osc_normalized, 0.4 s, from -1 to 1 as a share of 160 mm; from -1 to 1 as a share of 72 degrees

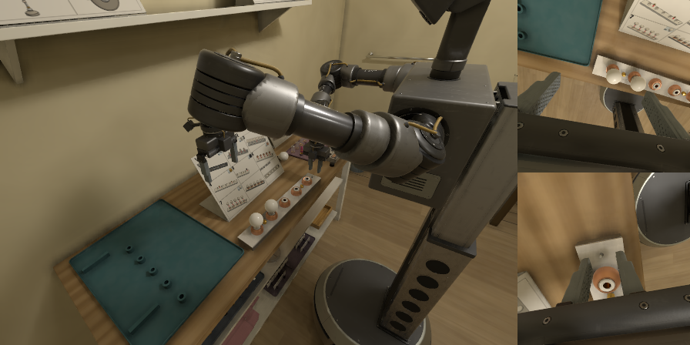R 406 -104 73, 0 0 -100, -100 7 0, 33. L 521 360 322, 0 0 -100, 0 -100 0, 110. Base. Camera 65 755 722, 50 -63 -59, -81 -58 -7

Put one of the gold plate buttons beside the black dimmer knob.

[0.068, 0.423, -0.028, -0.003, 0.002, -0.013, 0.45, 0.000, 0.000, 0.000, 0.000, 0.000, 0.000, -1.00, 0.000, 0.000, 0.000]
